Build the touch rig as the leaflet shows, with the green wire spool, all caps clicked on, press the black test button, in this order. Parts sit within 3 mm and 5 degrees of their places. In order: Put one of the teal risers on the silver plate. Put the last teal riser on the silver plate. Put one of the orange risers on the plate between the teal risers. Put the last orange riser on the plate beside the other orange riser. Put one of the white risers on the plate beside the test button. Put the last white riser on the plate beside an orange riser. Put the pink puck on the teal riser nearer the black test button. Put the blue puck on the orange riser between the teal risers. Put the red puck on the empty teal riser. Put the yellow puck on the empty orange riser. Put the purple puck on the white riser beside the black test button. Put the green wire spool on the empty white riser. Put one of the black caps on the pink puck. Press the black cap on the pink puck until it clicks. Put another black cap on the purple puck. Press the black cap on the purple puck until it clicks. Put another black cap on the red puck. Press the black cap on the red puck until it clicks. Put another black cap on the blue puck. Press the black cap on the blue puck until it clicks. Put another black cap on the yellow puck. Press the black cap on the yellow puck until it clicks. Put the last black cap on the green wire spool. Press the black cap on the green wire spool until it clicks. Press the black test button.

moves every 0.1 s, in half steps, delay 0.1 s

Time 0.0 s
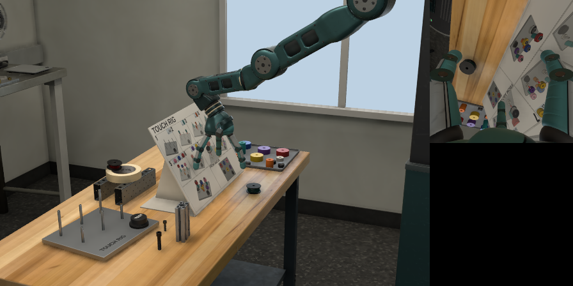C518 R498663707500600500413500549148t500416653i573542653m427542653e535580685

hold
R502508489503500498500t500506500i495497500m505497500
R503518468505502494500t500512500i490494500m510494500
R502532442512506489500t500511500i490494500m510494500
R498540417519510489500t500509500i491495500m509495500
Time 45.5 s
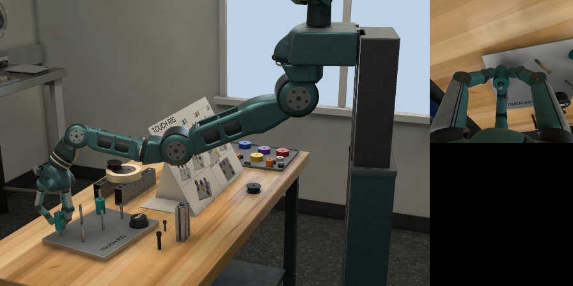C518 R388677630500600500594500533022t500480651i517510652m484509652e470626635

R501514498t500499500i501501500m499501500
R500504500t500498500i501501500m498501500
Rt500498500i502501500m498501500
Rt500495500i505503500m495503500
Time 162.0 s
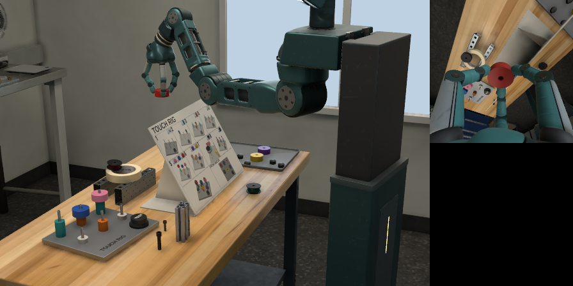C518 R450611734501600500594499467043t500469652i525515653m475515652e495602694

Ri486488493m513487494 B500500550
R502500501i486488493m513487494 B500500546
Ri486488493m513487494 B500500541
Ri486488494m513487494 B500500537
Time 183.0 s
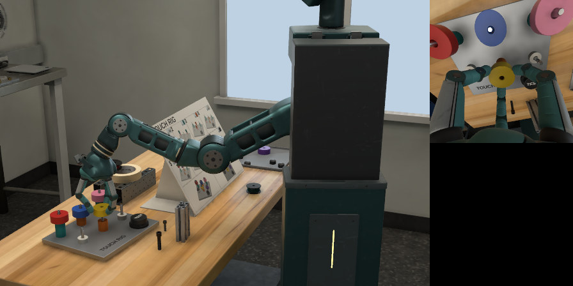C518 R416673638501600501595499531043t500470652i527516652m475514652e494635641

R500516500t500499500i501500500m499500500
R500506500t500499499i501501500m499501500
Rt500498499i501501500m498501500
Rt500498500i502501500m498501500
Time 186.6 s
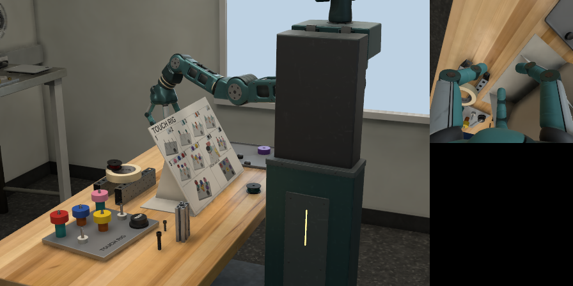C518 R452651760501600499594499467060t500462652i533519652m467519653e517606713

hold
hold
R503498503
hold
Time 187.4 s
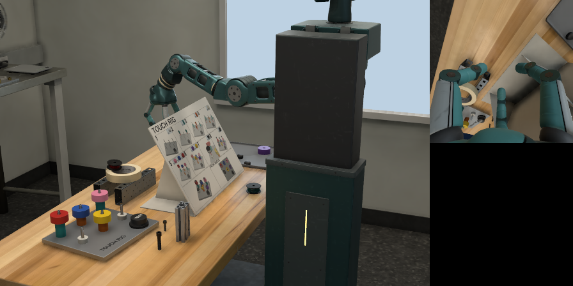C518 R451651759501600500595499468060t500462652i533519652m467519653e518607713

R535442547500510500500
R547430555502514501500
R552422559501516503500
R557422558501518503500
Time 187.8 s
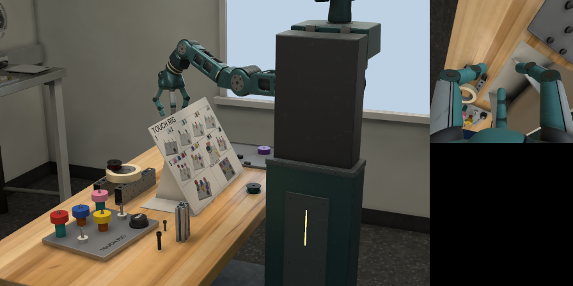C518 R459638770500600501592500460060t500462652i533519652m467519653e520600718

R561426558502518501500
R567432559502518501500
R575440562500520500500
R580454564500520500500
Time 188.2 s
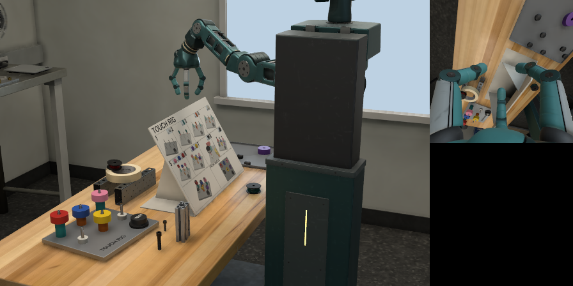C518 R473623783499600502585502448060t500462652i533519652m467519653e527591725

R585476563500516500500
R590500560500512500500
R590526554500508500500
R586550547
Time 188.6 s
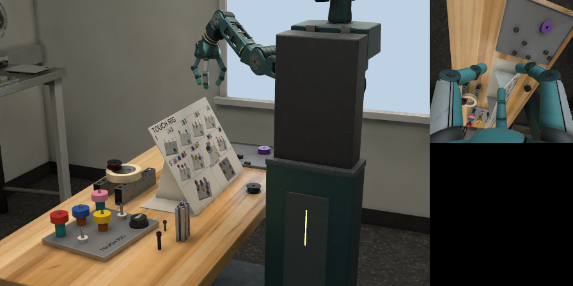C518 R492619796499600501579502438060t500462652i533519652m467519653e537587732

R583566537499500497500
R579574530499496497500
R579578523499494497500
R577580521498494499500
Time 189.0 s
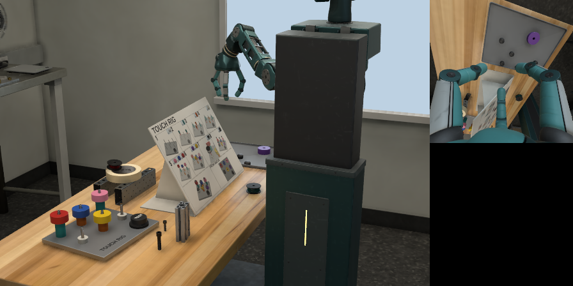C518 R509634804500600501579500439060t500462652i533519652m467519653e547601737

R579580517500494500500
R579580515500494500500
R578580513498494499500
R578580513
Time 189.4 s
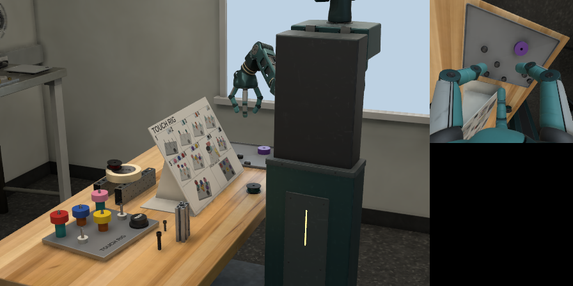C518 R527651808500600500582500443060t500462652i533519652m467519653e558615738

R574582511501496498500
R566582511
R544570506500498500500
R522552503
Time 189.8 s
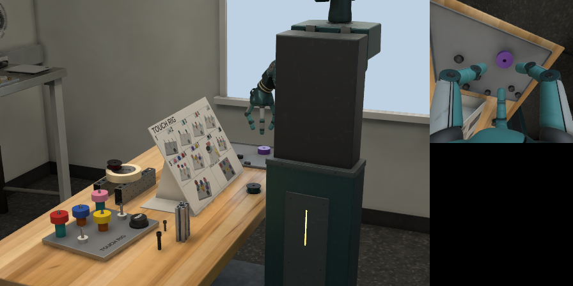C518 R542669810501600500583499445060t500462652i533519652m467519653e567625737

R506526500
R503508499
R500500500
hold
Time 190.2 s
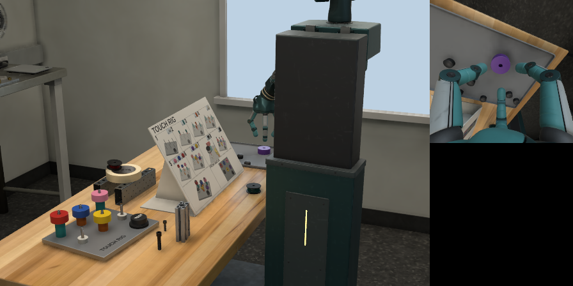C518 R543674810501600500584499445060t500462652i533519652m467519653e569628737

R500502500
R497520501
R497540501
R497550501
R500548500t500502500i498499500m503498500
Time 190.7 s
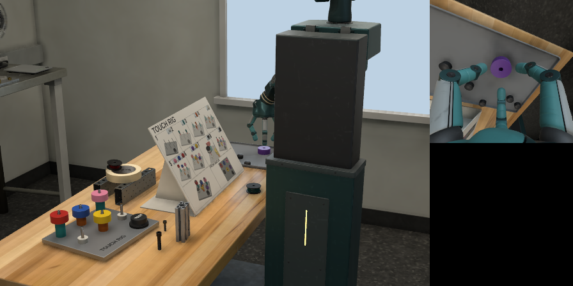C518 R543680810501600500584499445060t500462652i533519652m467519653e569628736

R500538500t500508500i493496500m507496500
R500528500t500511500i490494500m511494500
R500514500500500500500t500511500i490494500m511494500
Rt500503500i495497500m502499500
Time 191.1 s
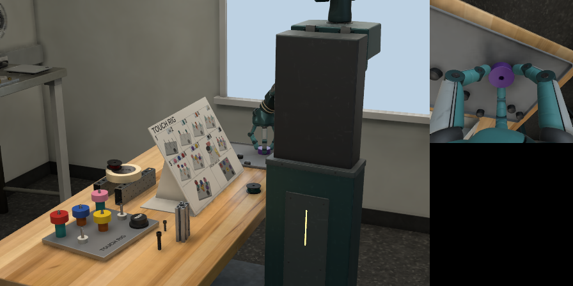C518 R543687811501600500584499445046t500469652i527516653m473516653e569629736

R500504500t500504498i493496497m507496496
Rt500509496i487493494m514492493
Rt500513495i483490492m518489492
hold
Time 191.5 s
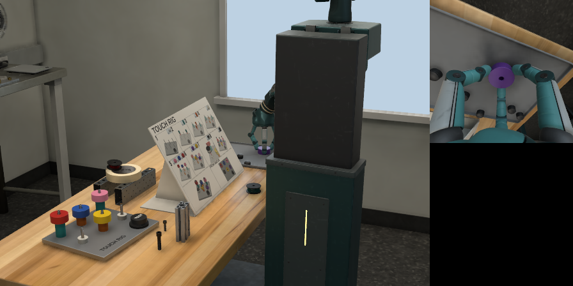C518 R543687811501600500584499445044t500470652i526515652m474515652e569628736

hold
R500482494
R497462484498498499500
R487456456497492501500
R482460427496488501500
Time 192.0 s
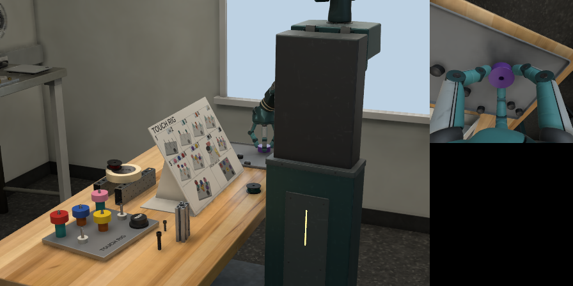C518 R543683809501600499584499446043t500470652i526515652m474515652e569631735

R478466405496488501500
R476468398499490502500
R479470395503492505500
R480470393504492506500
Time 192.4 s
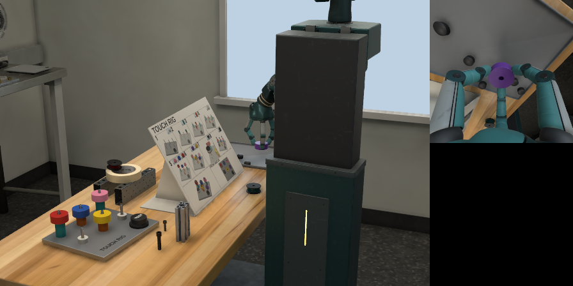C518 R538676791500600499588500453043t500470652i526515652m474515652e568646725

R482472393509496505500
R482472393513500506500
R482472391512502508500
R485472390514502509500
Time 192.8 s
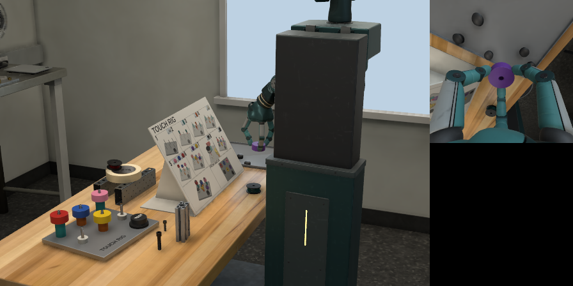C518 R534669768495600507589508456043t500470652i526515652m474515652e567659710

R488472393514502509500
R491470398512502508500
R495478423508500507500
R498488455503498503500
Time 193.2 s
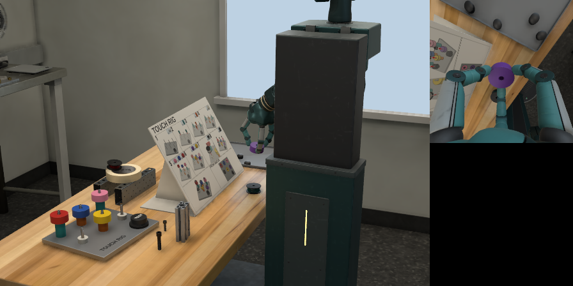C518 R532664748490598518588517456043t500470652i526515652m474515652e567667697

R497496482
hold
hold
R500498500
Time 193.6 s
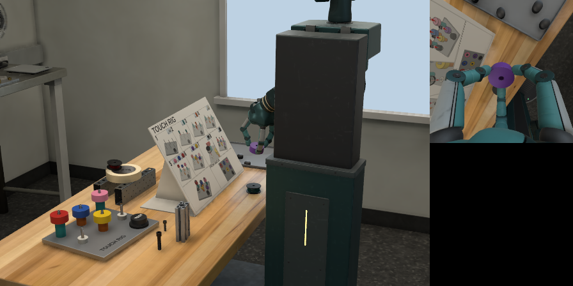C518 R531661739487597521588521457043t500470652i526515652m474515652e567668694

hold
B494500504
B482500512
B468499523
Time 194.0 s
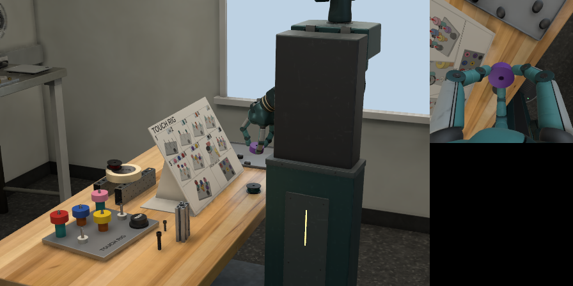C518 R531661739487597520588521457043t500470652i526515652m474515652e566668693

B456499533
B447498538
R498498495 B441497541
B440497542
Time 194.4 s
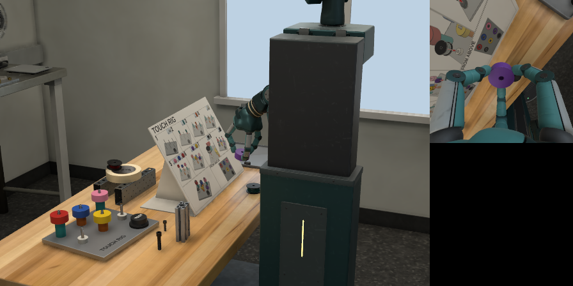C518 R515661719486597519591520464043t500470652i526515652m474515652e554668677

B443498538
B449498533
B459498527
Rm516491493 B473499518
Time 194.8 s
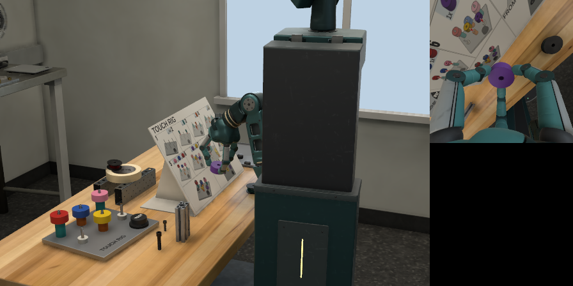C518 R496661689484597518595520475043t500470652i526515652m474515652e540668652

R503502506 B487499507
hold
hold
hold
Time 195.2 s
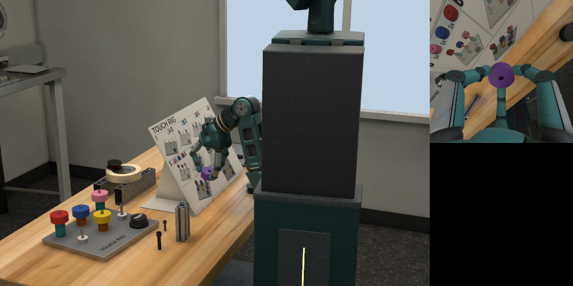C518 R491661680483597517595520478043t500470652i526515652m474515652e536668644

hold
hold
hold
hold
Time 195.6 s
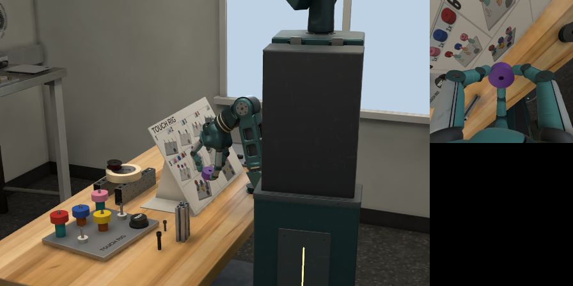C518 R491661680483597517595521478043t500470652i526515652m474515652e536668644

hold
hold
R488504481501496498500 B500500500
R473508463501490498500
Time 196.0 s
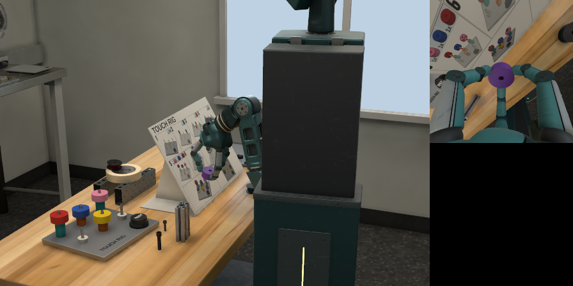C518 R491661680483597517595521478043t500470652i526515652m474515652e536668644

R457504439503484499500
R444496422504480500500
R432486419503478502500
R422482427502478501500
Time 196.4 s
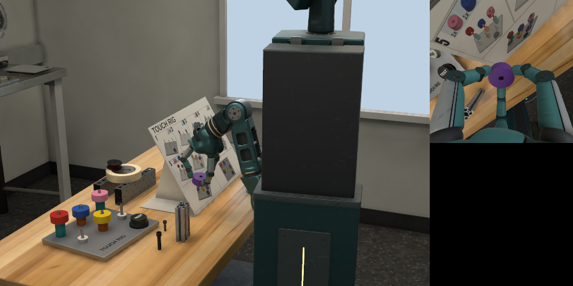C518 R483662668482597517597520489043t500470652i526515652m474515652e533669638

R413486438498480499500
R406490450497482498500
R401500463494484494500
R396512475492488490500
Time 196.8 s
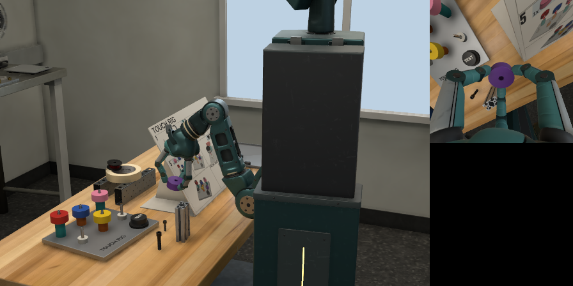C518 R464659654481597514598519504043t500470652i526515652m474515652e521665634

R395522492489494487500
R394528509486500485500
R397530524486506485500
R406530532489510487500
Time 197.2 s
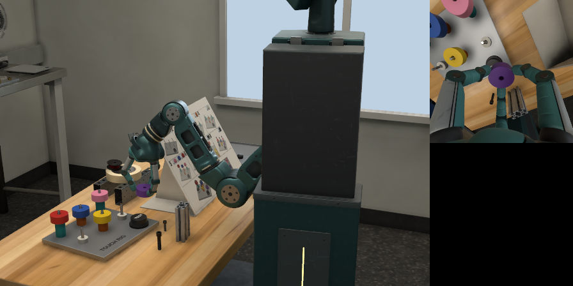C518 R442663651491599505599508508043t500470652i526515652m474515652e507655634

R432530527495508490500
R460526520498506496500
R484516511
hold
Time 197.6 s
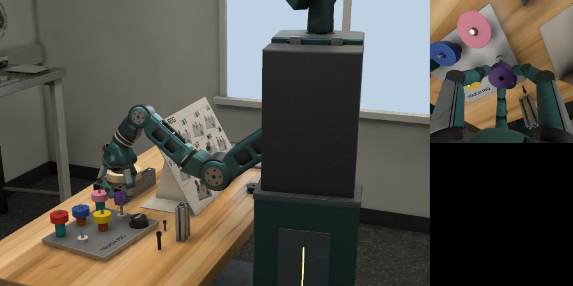C518 R427670656501600500600499502043t500470652i526515652m474515652e498645637

R501502503t500513495i484490492m515491494
hold
hold
R502506501
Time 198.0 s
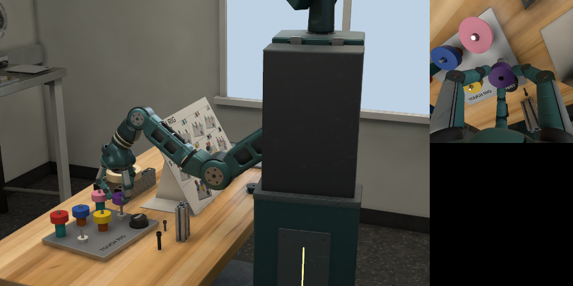C518 R426671657500600500600500501043t500470652i526515652m474515652e498645637

R503512499
R503516499i484490493m515491494
R500518500
R500526500
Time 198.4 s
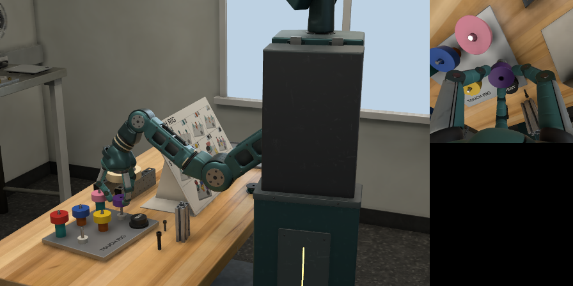C518 R426673657499600500600501501043t500470652i526515652m474515652e499647637

R500534500t500510496i488492495m511493496
R502532501t500503499i496497499m504498499
R502522501500500500500t500499500i501500500m499500500
R500512500t500499500
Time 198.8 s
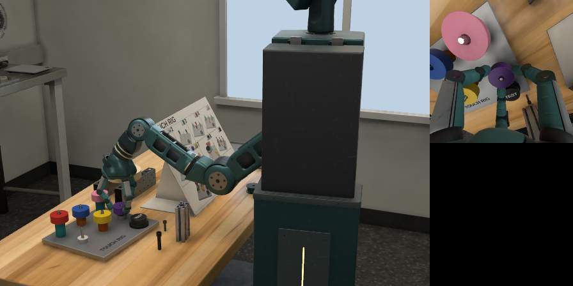C518 R426679657500600500600500501044t500469652i527515652m474515652e501649637

R500504500t500499500i501501500m499501500
Rt500498500i502501500m498501500
Rt500494500i505503500m494503500
Rt500494500i505503500
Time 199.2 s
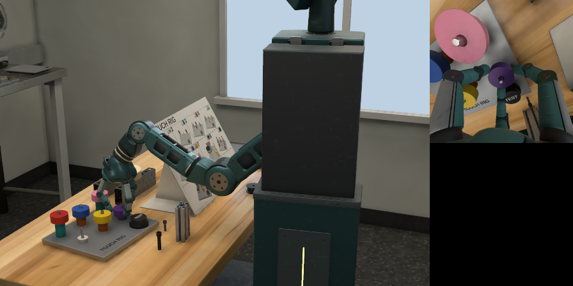C518 R426681657500600500600500501050t500467652i529517652m472516652e501649636

hold
R501492498
R504474498
R516454493501496503500
